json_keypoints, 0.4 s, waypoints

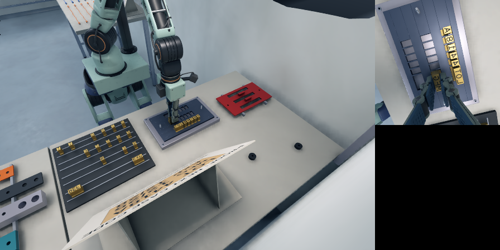R 444 105 53, 0 -1 -100, 100 -1 0, 14. Base. Camera 920 -140 618, -54 36 -76, 54 84 1
{"arm": {"points": [443.9, 105.2, 172.6, 427.3, 104.7, 52.6, 460.8, 104.4, 52.6]}, "base": [0.0, 0.0, 0.000]}

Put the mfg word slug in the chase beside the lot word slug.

{"arm": {"points": [443.8, 105.2, 165.5, 420.2, 104.8, 45.4, 468.0, 104.4, 45.6]}}
